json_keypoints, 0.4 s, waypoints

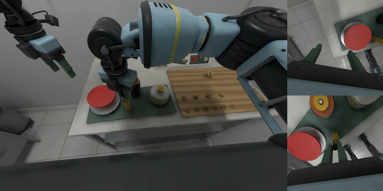R 432 55 151, 0 -1 -100, -44 -90 0, 15. L 509 275 222, 0 0 -100, -47 -88 0, 76. Base. Head -5 54. Camera 200 -5 461, 58 -5 -81, -8 -100 0
{"right": {"points": [431.4, 56.1, 271.0, 439.4, 71.1, 150.9, 424.2, 39.6, 151.1]}, "left": {"points": [509.5, 274.5, 342.0, 486.4, 232.3, 222.0, 531.8, 317.2, 222.0]}, "base": [0.0, 0.0, 0.000], "head": [-0.080, 0.949]}

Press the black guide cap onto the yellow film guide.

{"right": {"points": [431.3, 55.3, 264.9, 436.1, 64.1, 144.9, 427.4, 46.0, 144.9]}, "left": {"points": [509.5, 273.5, 343.0, 486.5, 231.4, 222.9, 532.0, 316.2, 223.0]}, "base": [0.0, 0.1, 0.000]}
